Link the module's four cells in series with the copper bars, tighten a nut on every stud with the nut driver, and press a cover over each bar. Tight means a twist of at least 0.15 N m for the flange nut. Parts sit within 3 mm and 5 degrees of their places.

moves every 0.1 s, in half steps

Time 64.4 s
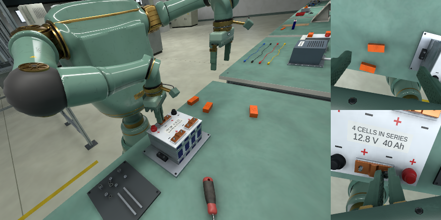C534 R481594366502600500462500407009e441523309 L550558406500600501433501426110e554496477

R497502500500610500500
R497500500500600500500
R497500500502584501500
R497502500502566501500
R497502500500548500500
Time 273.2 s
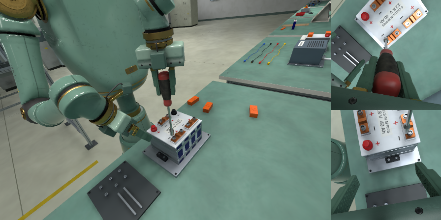C534 R468579338535586538574499433094e387554350 L493550344496600501599504488030e522469404

L500496500500462500500
L500498500500440500500
L500500497501426498500
L500500497501418498500
L500500497501416498500
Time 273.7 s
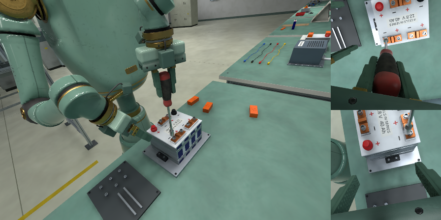C534 R468579338535586538574499433094e387554350 L493550343497600500589503546030e522469404

L502498501500416500500
L498498499501416498500
L500498497501414498500
L500500497501416498500
L500500500500416500500
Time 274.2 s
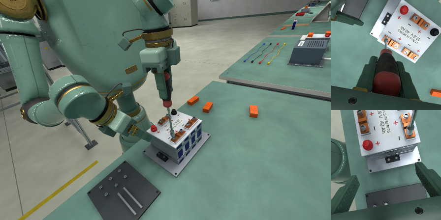C534 R468579338535586538574499433094e387554350 L493550342499600499532502595030e521469404

L500498500500416500500
L501498496503416500500
L500500497503416500500
L497500498501416498500
L500498497501420498500
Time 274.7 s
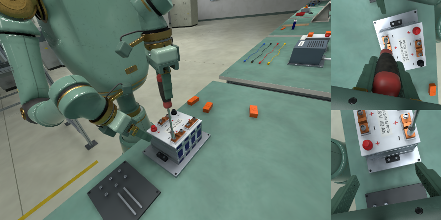C534 R468579338535586538574499433094e387554350 L493551341500600499458501591030e521470404

L502498501500438500500
L500500500500458500500
L500500500500478500500
hold
hold
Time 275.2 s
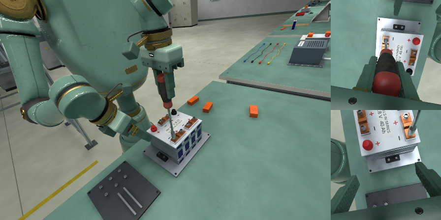C534 R468579338535586538574499433094e387554350 L494551341500600500436500576030e521470403

hold
L500498503
hold
L500500503
L500500503
L500500503
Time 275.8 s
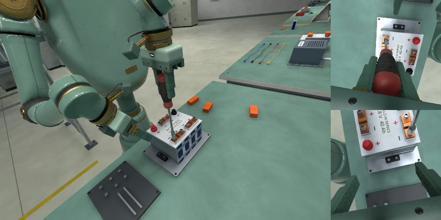C534 R468579338535586538574499433094e387554350 L494551342500600500436500577030e521470404

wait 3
L499500502
hold
L499502502
hold
L500502500
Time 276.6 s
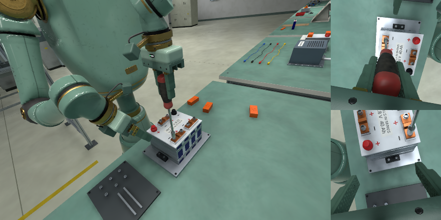C534 R468579338535586538574499433094e387554350 L494551342500600500436500577030e521471404

hold
hold
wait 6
L499502502498500499500
L497500505497500498500
L494500505496500495500
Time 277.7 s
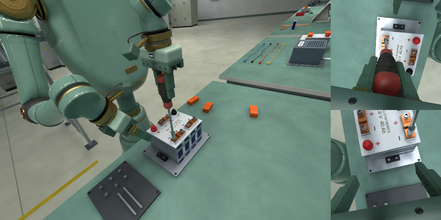C534 R468579338535586538574499433094e387554350 L493551342501600499436502577030e521470404

L493500507496500495500
L493500507496500495500
L493502507496500495500
L494500505498500496500
L495500507497500498500
